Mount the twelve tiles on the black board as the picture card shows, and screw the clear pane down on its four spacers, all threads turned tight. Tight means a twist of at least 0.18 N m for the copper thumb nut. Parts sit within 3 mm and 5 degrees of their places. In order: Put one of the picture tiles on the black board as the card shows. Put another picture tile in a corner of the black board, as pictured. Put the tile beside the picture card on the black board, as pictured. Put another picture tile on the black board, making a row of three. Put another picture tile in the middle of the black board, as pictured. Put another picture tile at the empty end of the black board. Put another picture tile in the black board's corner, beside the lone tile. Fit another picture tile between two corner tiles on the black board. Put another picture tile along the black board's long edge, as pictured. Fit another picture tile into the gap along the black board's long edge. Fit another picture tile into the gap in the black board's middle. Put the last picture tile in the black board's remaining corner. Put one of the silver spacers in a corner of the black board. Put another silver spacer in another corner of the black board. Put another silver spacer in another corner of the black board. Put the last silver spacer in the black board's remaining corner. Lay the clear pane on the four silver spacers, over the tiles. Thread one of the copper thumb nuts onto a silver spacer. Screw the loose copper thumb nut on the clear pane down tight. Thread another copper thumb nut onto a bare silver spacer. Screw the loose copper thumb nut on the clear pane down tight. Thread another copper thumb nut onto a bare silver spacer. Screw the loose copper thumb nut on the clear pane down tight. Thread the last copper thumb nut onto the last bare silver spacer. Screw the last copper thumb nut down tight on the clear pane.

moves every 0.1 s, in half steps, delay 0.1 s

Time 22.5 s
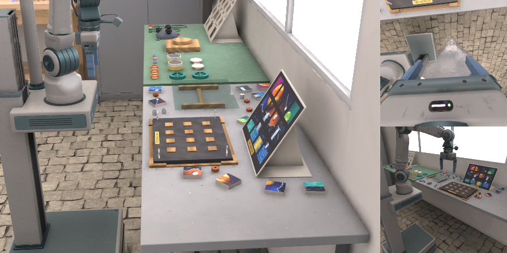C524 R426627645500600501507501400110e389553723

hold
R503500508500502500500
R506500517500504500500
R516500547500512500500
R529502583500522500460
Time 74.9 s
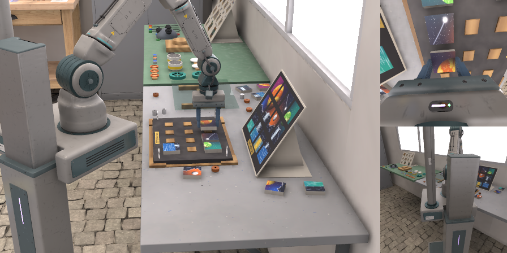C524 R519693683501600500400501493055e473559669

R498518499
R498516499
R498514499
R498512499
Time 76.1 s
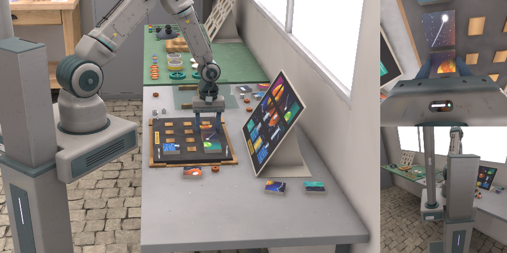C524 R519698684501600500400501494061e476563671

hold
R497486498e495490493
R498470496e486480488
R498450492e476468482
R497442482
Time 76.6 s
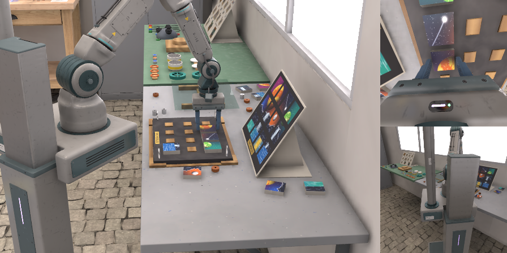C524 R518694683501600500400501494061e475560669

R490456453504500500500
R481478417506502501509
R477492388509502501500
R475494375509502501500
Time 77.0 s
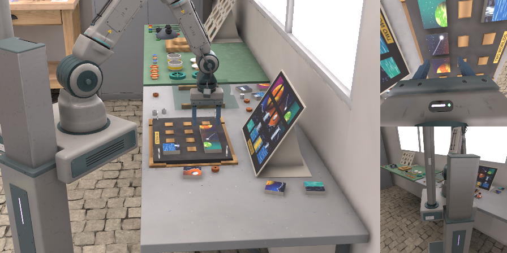C524 R516687671500600503400501494070e472553660

R471496370511502502500
R467496373511504502500
R467498373511504502500
R470498372510502499500
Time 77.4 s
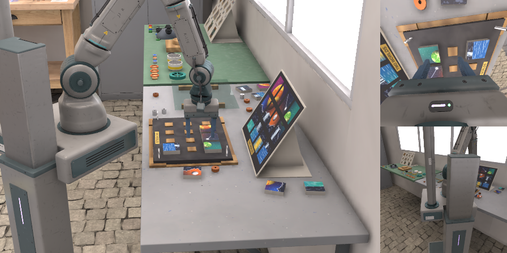C524 R510686645500599511400500496070e474548638

R471498375510502499500e489494383
R471500382509504501500e486500393
R476510405509504501500
R482522434506502501500
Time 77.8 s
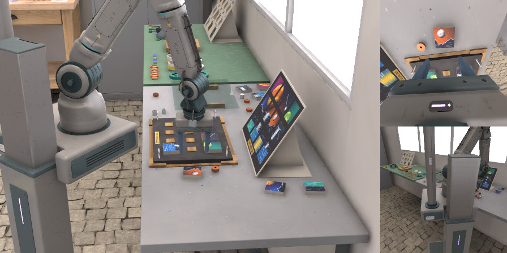C524 R505686620501598518400501499070e472546615

R491528464
R496530484502500501500
R498522496
R499512497
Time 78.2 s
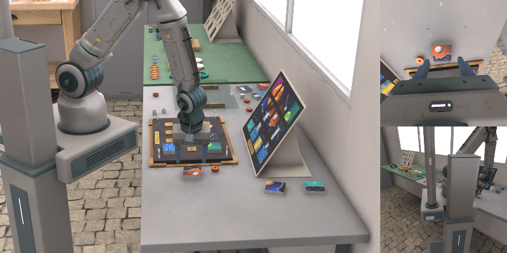C524 R503692613500598521400500499070e474550604

hold
R497502501
hold
hold
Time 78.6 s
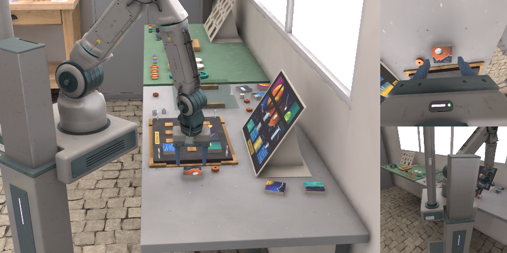C524 R503693613500598521400500499070e475551603

hold
hold
R499500502
R498500503
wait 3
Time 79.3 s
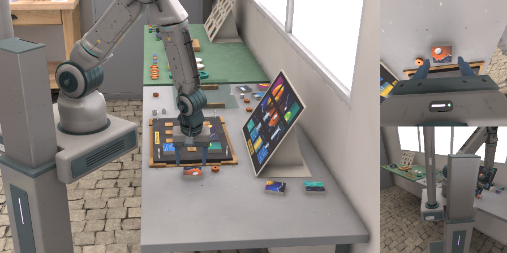C524 R503693613500598521400500499070e475552603

R502508501500504500500
R503518499500506500500
R503526499500506500500
R503530499500506500500
R502528501
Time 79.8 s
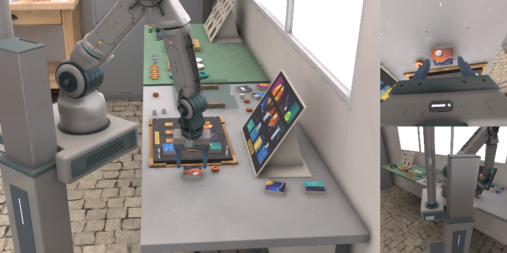C524 R504696613500598521400500502070e478554602

R500524500
R498514499
R498506499
hold
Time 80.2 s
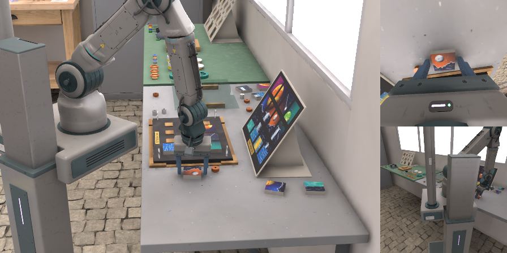C524 R504701613501598521400500504070e481558599

R499500502
R499500502500500500477
hold
hold
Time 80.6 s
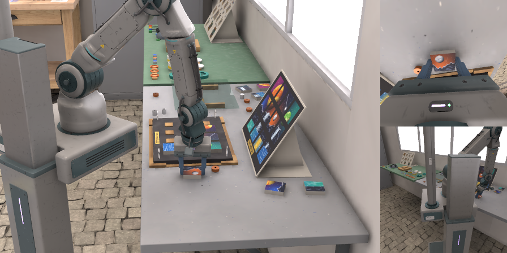C524 R505701613501598521400500504056e481558599

hold
hold
R497500501501500498490
hold
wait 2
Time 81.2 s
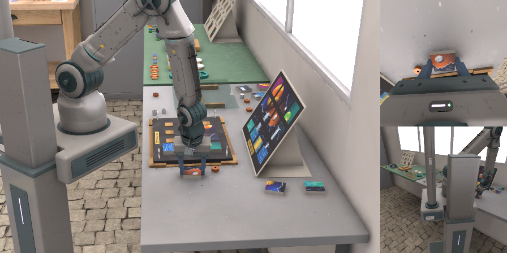C524 R504701613501598521400501504055e481558598

R499482502
R499460502
R497436505498496499500
R494426515499488502500
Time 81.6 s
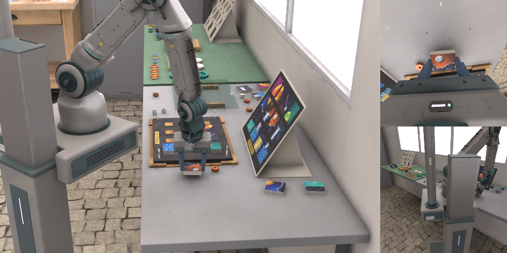C524 R504696613502598521400501504055e479555600

R494442538499468502500
R495468560500448500500
R496488579500430500500
R496494590500422500500
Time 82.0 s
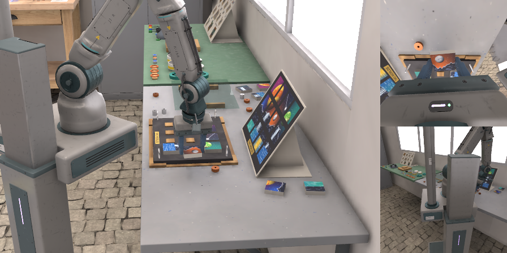C524 R504686622496598520403501476055e472547611

R492496597500418500500
R494496598500418500500
R495496596502418501500e515508550
R496496595502418501500e516512548
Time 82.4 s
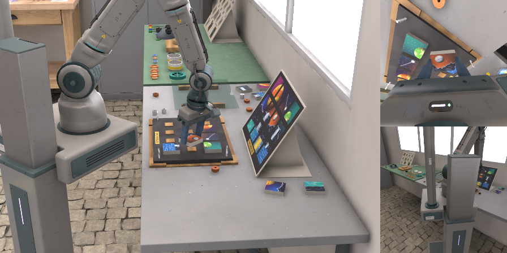C524 R503685641485598514433500426055e475547623

R498498591500418500500e515512550
R497502586501420498500
R494510570501430498500
R494520550500444500500
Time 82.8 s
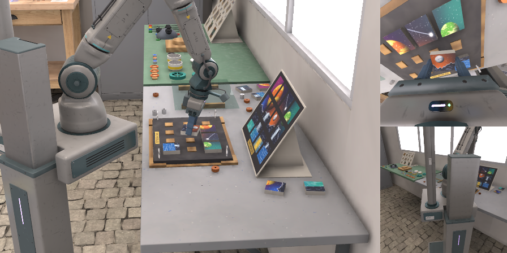C524 R502685660480598504485501401055e478550633

R497526526500466500500
R498528508500484500500
R498520499
R498510499
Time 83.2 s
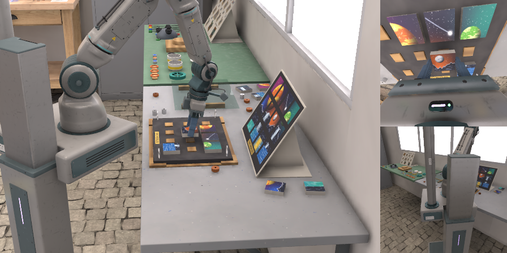C524 R502691665479598499507500400055e482554639

R498504499
hold
R498500496
hold
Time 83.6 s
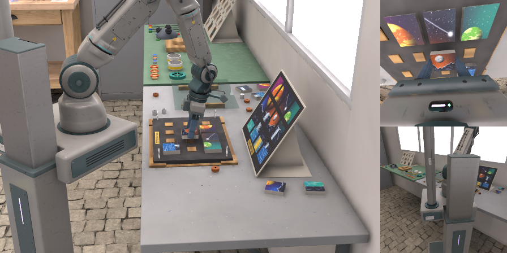C524 R502692665479598499507500400055e483555640

hold
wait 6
R499508497
R501516498500498500500
R501520498
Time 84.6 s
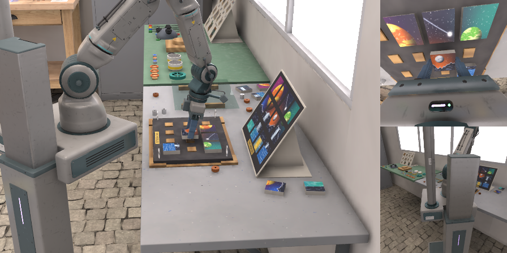C524 R502692664479598499507500400055e483556640

R500520500
R498518499
R498514499
R498508499
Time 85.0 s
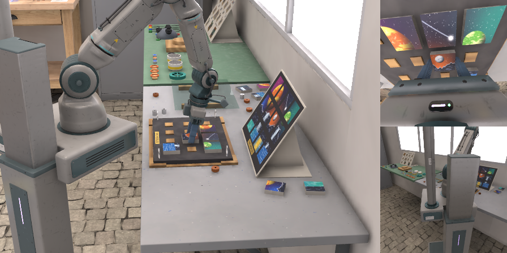C524 R502696664479598499507500400055e486559641

hold
hold
R498506499500500500515
R498506499500500500506
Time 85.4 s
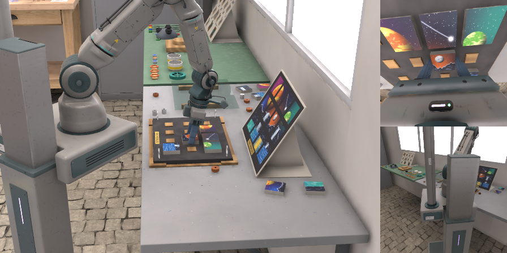C524 R502697664479598499507500400055e487559641

hold
hold
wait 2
R499484497
R499468497
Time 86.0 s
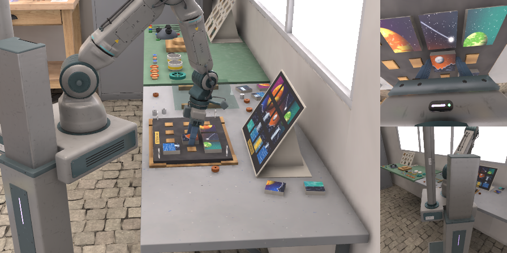C524 R502698664479598499507500400061e487560641

R501450494501498498500
R503442483501494498500
R515456451499484497500
R528478415500472496509
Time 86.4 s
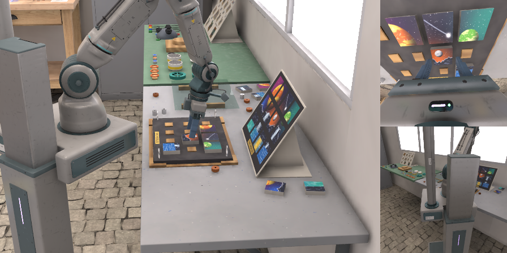C524 R503689663480598499509501400061e481553638

R544496389501464494500e502498432
R553500380502458492500e508504426
R561502383502456492500
R567502388504456493500
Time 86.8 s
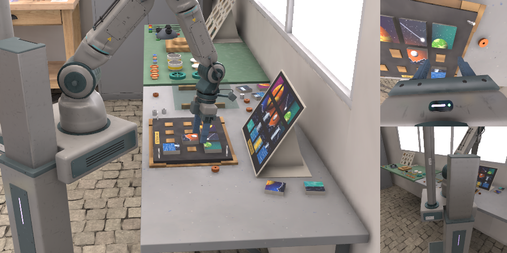C524 R511686642485599495533501406070e480552625

R570502395503458495500
R575498398504458493500
R583498400504456493500
R592498405504456493500
